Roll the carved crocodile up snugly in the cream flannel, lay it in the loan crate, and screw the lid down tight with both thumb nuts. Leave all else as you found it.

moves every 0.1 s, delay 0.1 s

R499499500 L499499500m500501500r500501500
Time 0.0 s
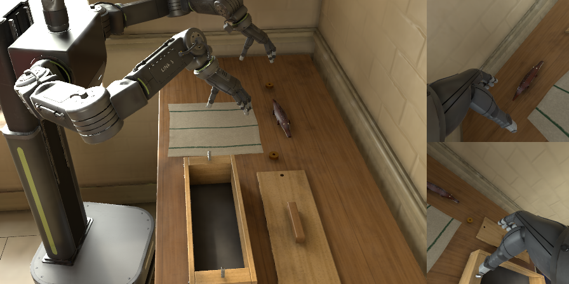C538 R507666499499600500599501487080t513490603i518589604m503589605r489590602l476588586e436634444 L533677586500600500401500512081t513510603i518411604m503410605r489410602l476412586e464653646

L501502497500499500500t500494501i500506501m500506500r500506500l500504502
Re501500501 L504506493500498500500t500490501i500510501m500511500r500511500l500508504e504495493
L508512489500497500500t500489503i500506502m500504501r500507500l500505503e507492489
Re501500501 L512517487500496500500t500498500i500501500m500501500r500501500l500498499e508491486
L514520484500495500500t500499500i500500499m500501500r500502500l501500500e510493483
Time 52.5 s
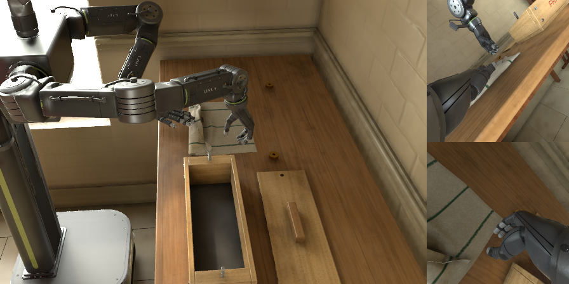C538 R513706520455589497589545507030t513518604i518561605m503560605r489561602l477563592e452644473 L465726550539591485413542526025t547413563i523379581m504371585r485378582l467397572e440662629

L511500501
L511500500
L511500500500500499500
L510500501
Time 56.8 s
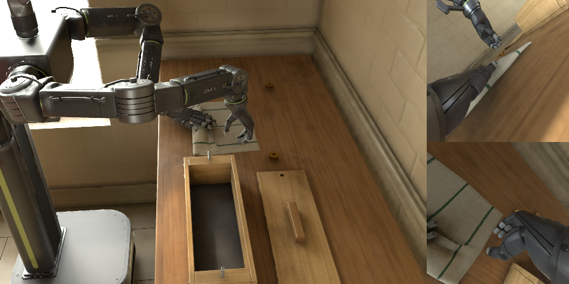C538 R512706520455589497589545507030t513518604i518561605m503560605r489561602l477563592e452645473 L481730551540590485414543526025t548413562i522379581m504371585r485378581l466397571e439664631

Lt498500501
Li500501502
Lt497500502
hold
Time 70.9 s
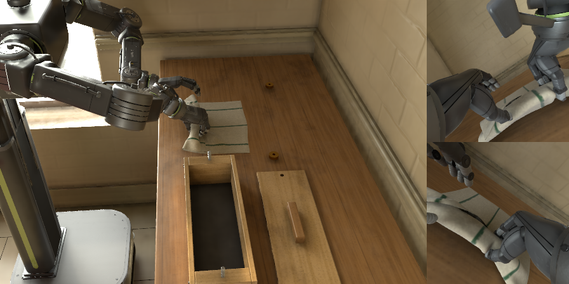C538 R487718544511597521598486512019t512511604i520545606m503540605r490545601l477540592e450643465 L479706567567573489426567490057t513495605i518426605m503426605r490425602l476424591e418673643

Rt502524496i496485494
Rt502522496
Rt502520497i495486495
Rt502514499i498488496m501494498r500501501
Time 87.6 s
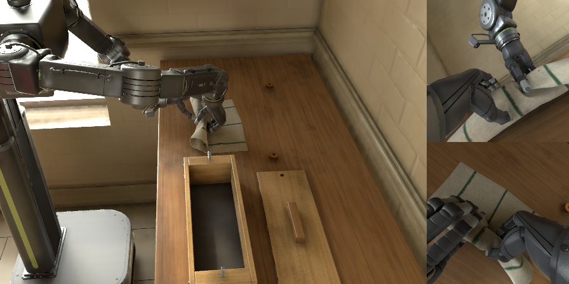C538 R491714544439579512580560510016t514514604i518545606m504539606r490539602l477540592e454638480 L489710557577563490436577491057t513496604i518426605m503426605r489426602l477425592e406694628

Rt500518497i499486495m500495498r500499500 L503505500501500492500t500498500
Rt499519496i498485494m500495497 L502505500501500492500
Rt499521496r500499499
Rt499522495i496484493m501494496r500498499
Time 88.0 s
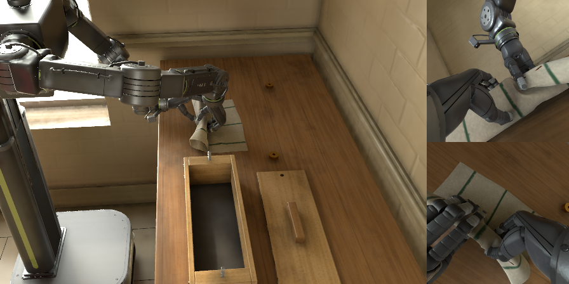C538 R491714544439579512580560510014t515515604i520545606m503539606r490538602l477540592e454638480 L490711557581557491442581492058t513496604i518426605m503426605r489426602l477425592e405695626

Rt500523495i496483493 Lt500497501
Rr500499500
Rt501517497i493487495m500495498 Lt500499500
Rt501518496i494486494m500495497
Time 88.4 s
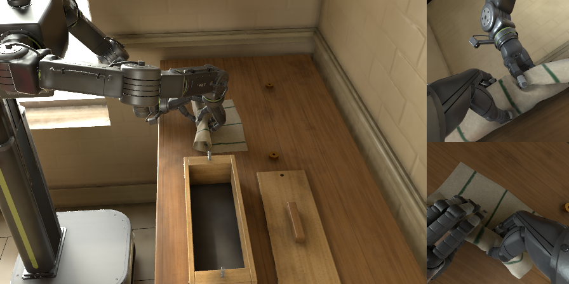C538 R491714544439579512579560510013t512516604i523545606m504539606r489537602l477540592e454638480 L490711557582556491443582492056t513495605i518426605m503426605r489426602l477425592e405695626

Rt502520496i494485494
Rt502522496m501494497 Lt499500500
Rt502523495 L500499501
hold
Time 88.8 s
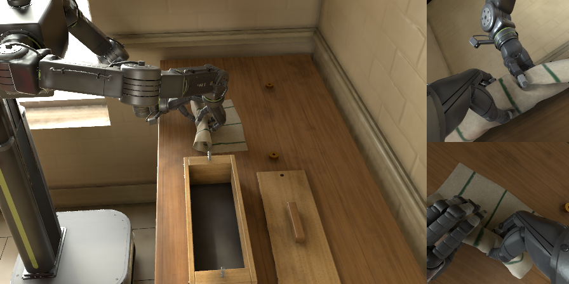C538 R491714544439579512579560510013t512515604i524543606m503538606r489537602l477540592e454638480 L490711557582556491443582492056t513495604i518426605m503426605r489426602l477425592e405695626

hold
hold
L498498501t500498500i500501500m500502500r500502500l500501500
L497497501t500495500i500505500m500505500r500505500l500505500
L496497500l500504500
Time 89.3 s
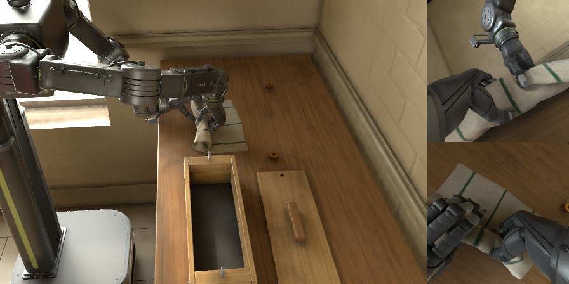C538 R491714544439579512579560510012t511516604i524543606m504538606r489537602l477541592e454638480 L490711558582556491443582492055t513495604i518427605m503427605r489427602l477426592e405695627

Rt503520496i493487495m500496497 L496497500t500495500i500505500m500505500r500505500l499501499
Rt503517497i493489495 Lt500495500i500505500m500505500r500505500l499498498
Rt503515498i493490496m500497498 L497498500i500505500m500505500r500505500
Rt503513499i494491497m501498499 Lt500495500i500505500m500505500r500505500l499495499
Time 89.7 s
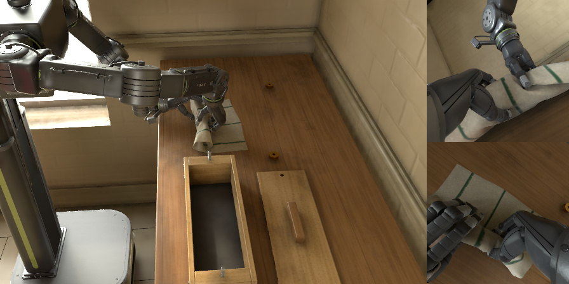C538 R491714544439578512579560510012t510516604i521544606m503538605r489537602l477541592e454638480 L489711558582556491443582492045t513491604i518433605m504434605r489434602l477431593e405695627

Ri497490496 Lt500495500i500505500m500505500r500505500l500494499
Ri498490496 Lt500495500i500505500m500505500r500505500
Lt500495500i500506500m500505500r500505500
Lt500495500i500506500m500505500r500505500
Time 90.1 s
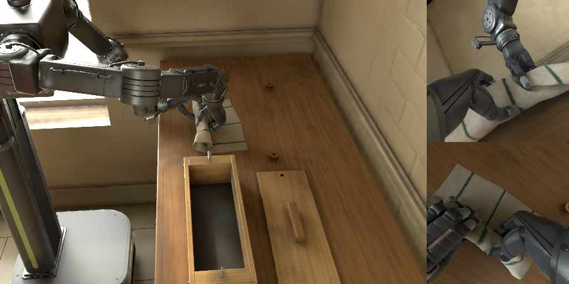C538 R491714544439578512579560510012t511516605i519543606m504538606r489537602l477540592e454638480 L489710558582556491443582492036t513489605i518439606m504441605r489441602l478427592e405695627

Lt500499500i500507500m500505500r500505500
Li500503499m500505500r500505500
Lm500505500r500506500
Lt500499500m500505500r500506500
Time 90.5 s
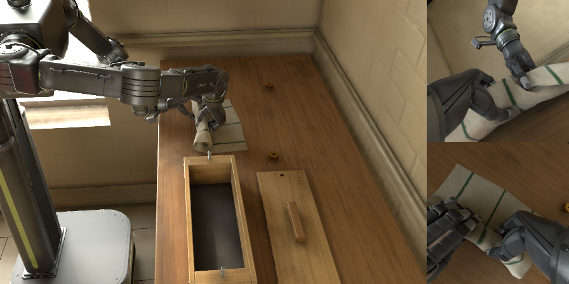C538 R491714544439578512579560510012t511517605i519544606m504538606r489537602l477540592e454638480 L489710558582556491443582492035t513491605i518441606m504445605r489446602l478427592e405695627

Lm500506500r500506500
Li499500500m500506499r500506500
L498500499m500507499r500506500
Lm500507499r500507499
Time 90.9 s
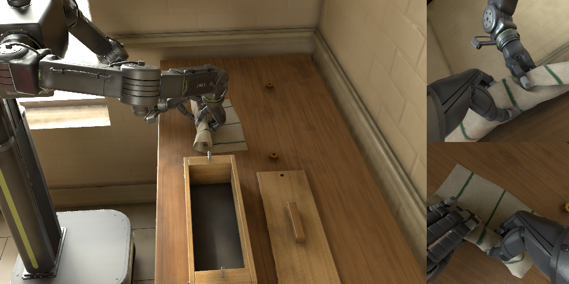C538 R491714544439579512579560510011t511517605i519544606m504538606r489537602l477540592e454638480 L489710558582556491443582492035t513493605i518441605m503449606r489452603l477427592e405695627

Lm500507499r500507499
L499499500t499498500m500508499r500508499
Lm500509498
Lt498498500i501500500m501509498
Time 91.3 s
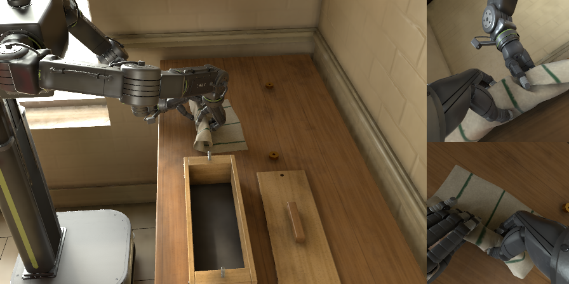C538 R491714544439579512579560510010t511517605i519544606m504538605r490537601l477540592e454638480 L489711557582556491443582492035t515495605i517441605m503453607r488457604l476427592e405695627

Lt498493500i501502500m501505497r501497498
Lt498487500i500504499m501505497
Lt498488500r501497499
Rt502513498i498489496 Lt499491500
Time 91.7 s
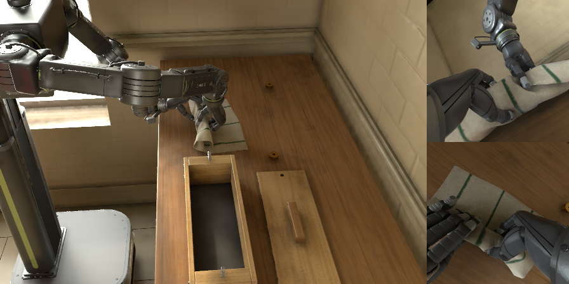C538 R491714544439579512579560510010t511517605i519544606m504538605r490537601l477540592e454638480 L489711557582556491443582492032t514493605i518443605m503454607r489455602l476426592e405695627

Rt503515497i498488495m500497498 Lt499491500i500503500m501507497r500502500
Rt502513498i498489496
Rt502511498i497490496m500498499
Lt499489499i500504499m500508496
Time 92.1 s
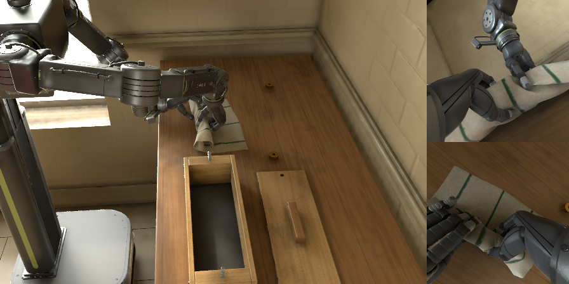C538 R491714544439579512580560510011t511517605i521544606m504537605r490537601l477540592e454638480 L489710558582556491443582492032t514493605i518443605m504453608r489455603l477426592e405695627

Lt499488499i500505499m500509496r500502499
Lt499491500i500503500m500508497
Li500503499
Li500504499m501508497r500502500
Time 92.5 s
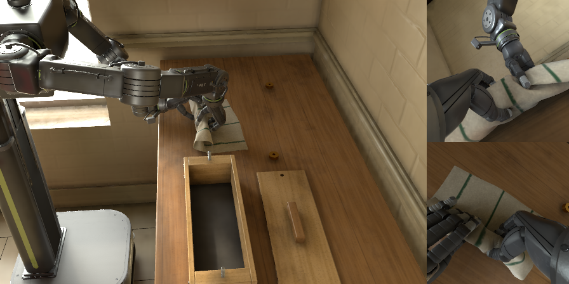C538 R491714544439579512579560510012t511515604i519543606m504536605r490537601l477540592e454638480 L489710557582556491443582492031t514492605i518444605m503455608r489456603l477426592e405695627

Lt499490500
Lt499488499i500504499
Lt499487499i500505499m501509496
Lt499486499i500506499
Lt499485499l500499500
Lt499483498i499507498
Rt503513499i498492497m500501500r500502501l499501500 Lm501510495r501502499
Rt502505500i499504501m499512502r499508502l496510502
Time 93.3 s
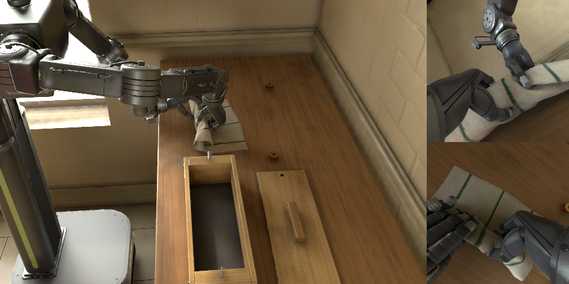C538 R491714544439579512580560510013t511515604i519543606m504537605r490538602l477541592e454638480 L489711558582556491443582492029t515491604i517444605m503454608r489456603l476425592e405695627

Rt502495501i500520502m499526503r499530503l497524502
Rt502489500i500529500m500534502r499536500l500532499 Lr500502499
Rt502487499i499528498m501524499r501525499 Lm500510496
Rt501491499r502510498l502514497
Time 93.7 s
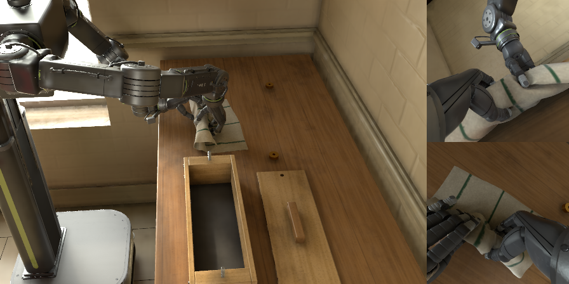C538 R491714544439579512579560510054t513505604i518571606m503570606r489572603l475573592e454638480 L489711557582556491443582492028t514491604i517445605m503455607r489456603l476425592e405695627

Rt500497500m500507498r501506499l502506498
Rr500504499l501503499 Li500507499
hold
Rl500501500
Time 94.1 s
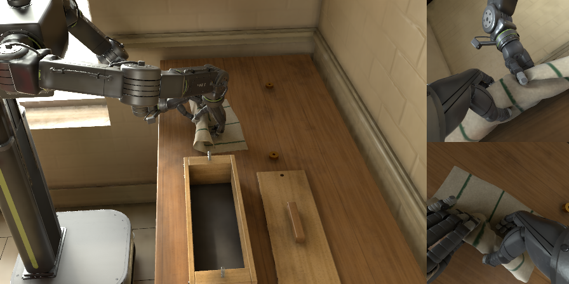C538 R491714544439579512579560510060t513503605i518576605m503575605r489576602l477577591e454638480 L489711557582556491443582492028t514491604i517445605m502455607r489456603l476425592e405695627

R499499500 Lt499483498r500502499
R501497499
R503495498
R506491496
R509487494
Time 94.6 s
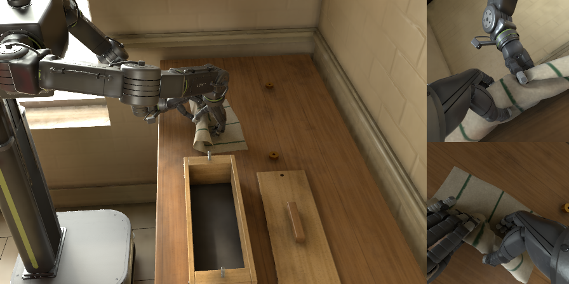C538 R492713543439579512579560510060t513503605i518576605m503576605r489576602l477578591e454638480 L489711558582556491443582492028t514491604i517445605m502455607r489456602l476425592e405695627

R512483492
R513481489
R513481486
R511483486
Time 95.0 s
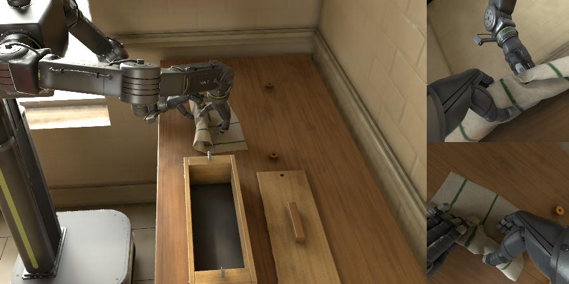C538 R495708541439579512579560510060t513503605i518576605m503576605r489576602l477578591e454636479 L489711558582556491443582492028t514491604i517445605m502455607r489456602l476425592e405695627

R507489490
R503494495
hold
hold
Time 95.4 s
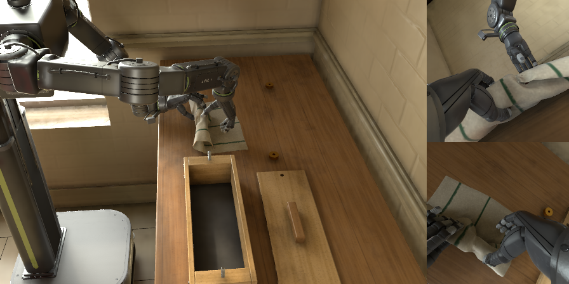C538 R498705538439579512579560510060t513503605i518576605m503576605r489576602l477578591e454635478 L489711557582556491443582492028t514491604i517445605m502455607r489456602l476425592e405695627

hold
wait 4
R497496498500500496500 L499499500499500503500
R496493496500500493500 L500499500499501507500
R495489494501500490500 L500498500499501510500
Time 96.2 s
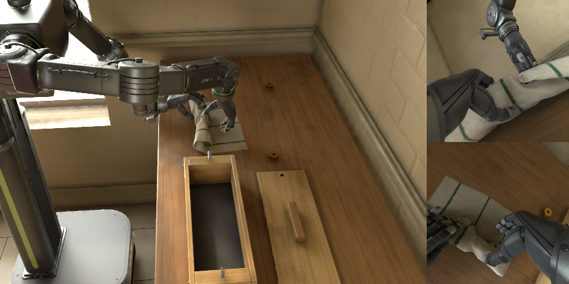C538 R498704537442580512581557510060t513503605i518576605m503576605r489576602l477578591e454634477 L489711558581558491441580492028t514491604i517445605m502455607r489456602l476425592e405695627

R494488492501500488500 L500498500498501512500i500507498
R493488491502500486500e493483476 L500498500498501514500
R493488492502500485500e492482477 L501498500498502516500
R492488492502500484500 L501498500498502517500e512490505
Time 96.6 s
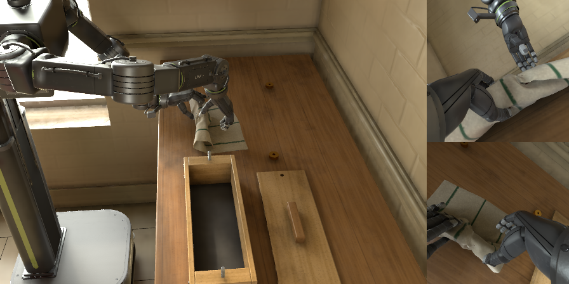C538 R497701535456589513590543511060t513503605i518576605m503576605r489576602l477578591e452628469 L489711557570571488428569491028t514491604i517445605m502456607r489457602l476425592e406694628

R492489492502500483500 L501498500497502518500e513488505
R491491492502500483500 L501498501497502519500
R490493493503500482500 L501498501497502520500
R489495494503499481500 L500498501497502521500
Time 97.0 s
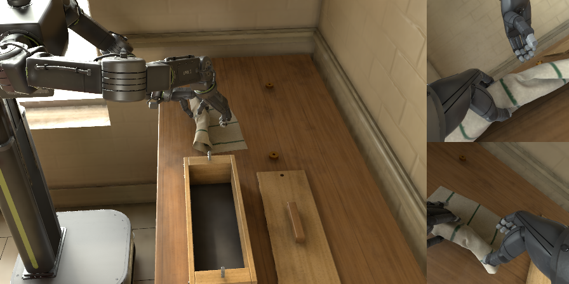C538 R495698532472595515596526511060t513503605i518576605m503576605r489576602l477578591e449623462 L489711557555582485417554491027t514490604i517445605m502456607r489457602l476425592e410690630

R488497494503499480500 L500498500496502522500
R488497493503499479500 L500498500496502522500
R488498493503500479500 L501499499496502522500
R487498494503500479500 L501499500496502523500m501510496r500502500
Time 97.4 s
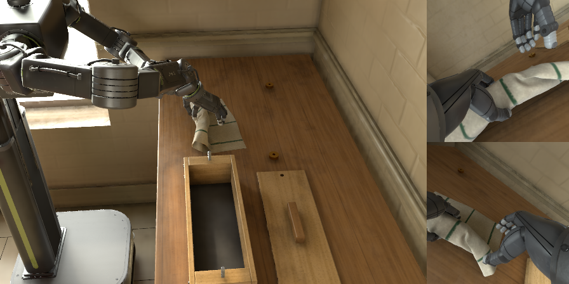C538 R492698530497598518599501512060t513503605i518576605m503576605r489576602l477578591e445624454 L489711557531593480405529491027t514490604i517445605m502456607r489457602l476425592e415686630

R487499496503500479500 L501499500496502523500
R487500499503500478500e494520488 L501499501496501523500i500507498e519484497
R487501502503500478500 L501499501495501523500e519484497
R486503505503500478500 L501499501495501523500r501502499e520481498
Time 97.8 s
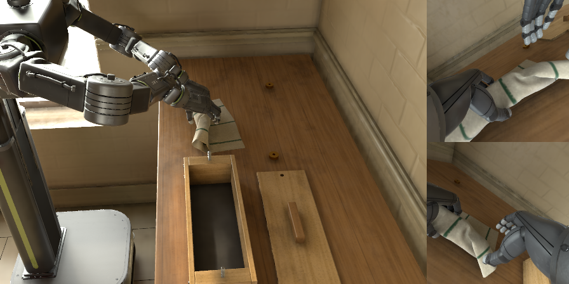C538 R489698529521596521596477512060t513503605i518576605m503576605r489576602l477578591e442630449 L489712557506597475400504491026t514490604i517446605m501456607r489457603l476425592e420682630

R486505507503500478500 L501499501495501523500e521478499
R487506508503500478500 L500499501495501523500e521475499
R488507509503500478500 L500499501495501522500e521474498
R489507510503500479500 L500499501495501522500m503509496e519474497
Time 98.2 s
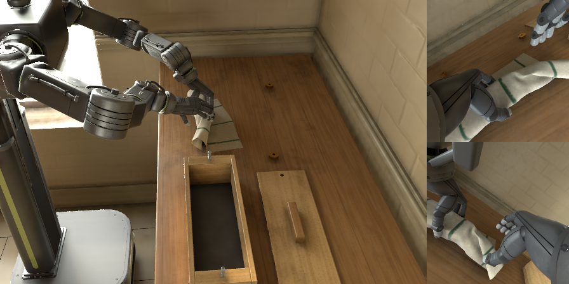C538 R486699532543587524588454511060t513503605i518576605m503576605r489576602l477578591e442639450 L488712557481593469403478493025t514490604i517446605m501457607r490458602l476425592e426675629

R490507511502500480500e501535510 L501499501496501521500t499488499i500505499m503508496e519476495
R492507511502500480500e498539509 L501499500496501520500e518477494
R493508512502500481500e495542509 L500499500496501519500e516479493
R493508512502500482500e493541509 L500499500496500518500t499488499e515480492
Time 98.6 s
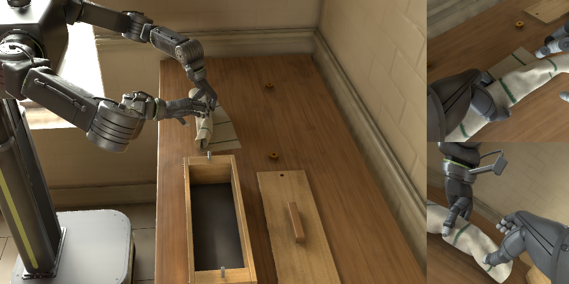C538 R485701535558577526578438510060t513503605i518576605m503576605r489576602l477578591e442651452 L488712557463586466409459495025t514490604i517447605m504458607r490458602l476425592e432667628

R493507513502500483500e492539510 L500499500496500517500m500507497e513481491
R494506513502500484500e490539510 L500499501496500516500e513483490
R496506513502500485500e488538509 L500499501497500515500e512484489
R497506512502500487500e487535509 L500499501497500513500e510487489
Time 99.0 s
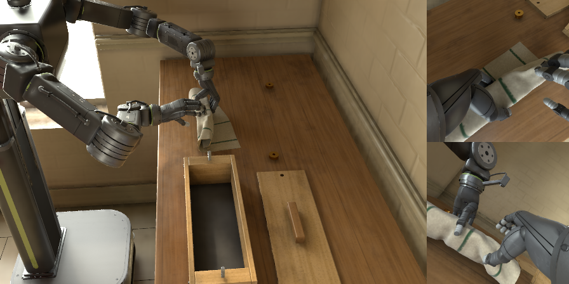C538 R484703540572563528564424508060t513503605i518576605m503576605r489576602l477578591e439663455 L488712557446575462420441498025t514490604i517447605m503458607r490458602l476425592e436662625

R497505510502500488500e488530508 L500500500498500511500e508490489
R497504507e491520506 L499500500498500507500
L499500500499500504500
R499500502500500498500
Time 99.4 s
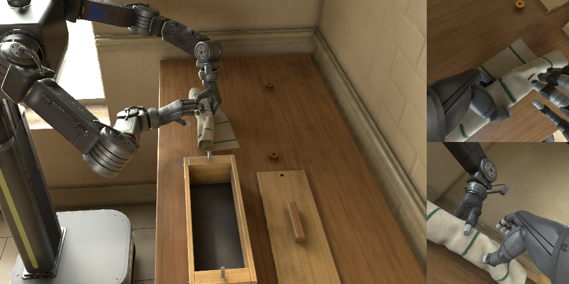C538 R483704542577557529558419507060t513503605i518576605m503576605r489576602l477578591e436671457 L488712557440569461425434499025t514490604i517447605m503458607r490458602l476425592e438659623

hold
hold
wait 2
R502500501
R506500502e498503501
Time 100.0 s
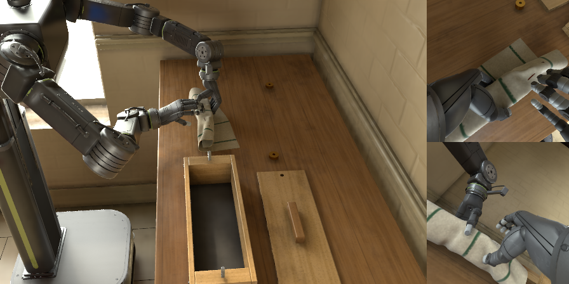C538 R483704542577557529557418507060t513503605i518576605m503576605r489576602l477578591e436671458 L488712557440569461425434499025t514490604i517447605m503458607r490458602l476425592e438659623

R510501503e498505502
R512502503e497507502
R513504504e497507503
R513505503e497507504
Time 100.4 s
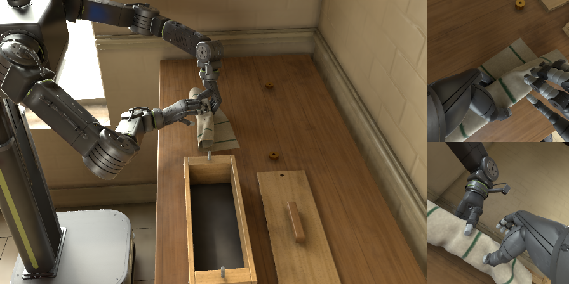C538 R487705543577557529557418507060t513503605i518576605m503576605r489576602l477578591e435673458 L488712557440569461425434499025t514490604i517447605m503458607r490458602l476425592e438659623

R512506504e497508505
R511507504e497509505
R510507503e496509504
R508507502e496508503
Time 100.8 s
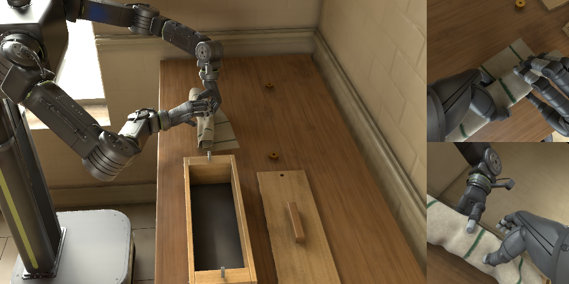C538 R492707545577557528557418507060t513503605i518576605m503576605r489576602l477578591e434675460 L488712557440569461425434499025t514490604i517447605m503458607r490458602l476425592e438659623

Re496506502
R502502500500500500500
hold
hold
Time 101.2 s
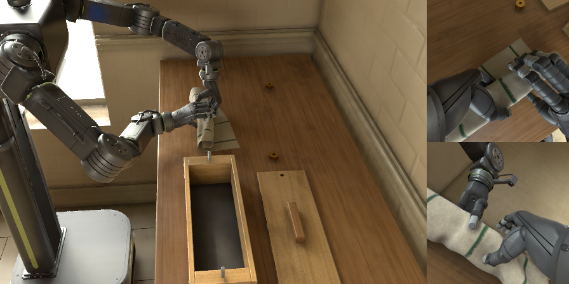C538 R493708545577557529557418507060t513503605i518576605m503576605r489576602l477578591e433677460 L488712557440569461425434499024t514489604i517447605m503458607r490459602l476425592e438659623

Lt499488499
hold
Lr500501500
hold
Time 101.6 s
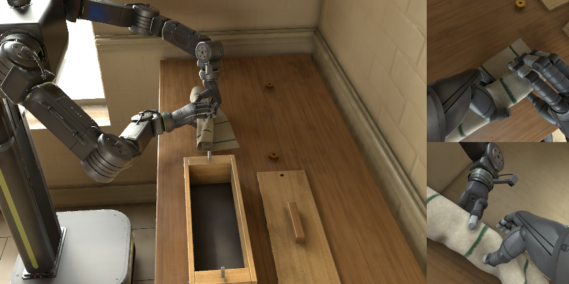C538 R493708545577557529557418507060t513503605i518576605m503576605r489576602l477578591e433677460 L488712557440569461425434499024t514489604i517447605m503458607r490459602l476425592e438659623

Lt499492500i500503500
Rt500501500i500497500m500498500r500498500l500498501
Rt500504500i500494500m500495500r500495500l500495501
Ri500494500m500495500r500495500 Lt499491499r500501500
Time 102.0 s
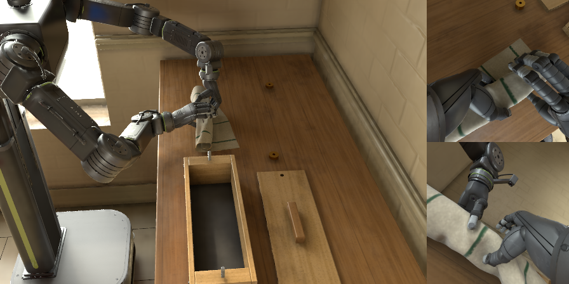C538 R493708545577557529557418507057t513504605i518573605m503574605r489574602l477575592e433677460 L488712557440569461425434499025t514489604i517446605m503459607r490460602l476425592e438659623

Ri500494500m500495500r500495500l500495500
Rt500503500i500495500m500495500r500495500l500496500
Rt500503500i500495500m500495500r500495500l500496500
Rt500504500i500495500m500495500r500495500l500496500
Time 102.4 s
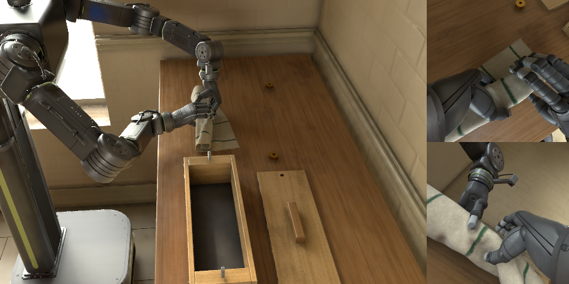C538 R493708545577557529557418507046t513508605i517566605m503567605r489567602l477569592e433677460 L488712557440569461425434499024t514489604i517446605m503459607r490460602l476425592e438659623

Rt500504500i500495500m500495500r500495500l500496500
Rt500504500i500495500m500495500r500495500l500496500 Lm501505498
Rt500504500i500495500m500495500r500495500l500496500
Rt500504500i500496500m500495500r500495500l500496500
